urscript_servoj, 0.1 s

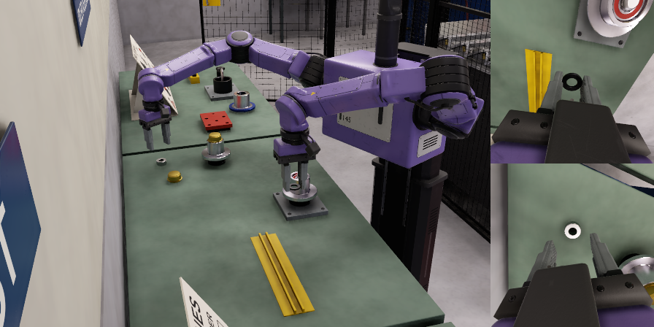R joints 130 67 35 75 81 94 -125, 512 -540 77, -1 0 -100, -100 -10 1, 55. L joints 128 24 61 107 -35 -84 -20, 437 50 136, 1 0 -100, -92 40 -1, 31. Torso joints 717. Base. Camera 1215 911 766, -53 -73 -44, -80 60 -4
servoj([2.2716, 1.1699, 0.6137, 1.3123, 1.4143, 1.6324, -2.1774]) # right
rq_move(105) # right
servoj([2.2335, 0.4166, 1.0587, 1.8711, -0.6149, -1.4665, -0.3573]) # left
rq_move(172) # left
set_torso([0.717])
set_base([0.000, 0.000, 0.0000])

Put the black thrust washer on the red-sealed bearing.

servoj([2.2720, 1.1708, 0.6137, 1.3130, 1.4140, 1.6322, -2.1772]) # right
servoj([2.2797, 0.3225, 1.1000, 1.9473, -0.5870, -1.4009, -0.2432]) # left
rq_move(199) # left
set_base([0.000, 0.000, -0.0001])
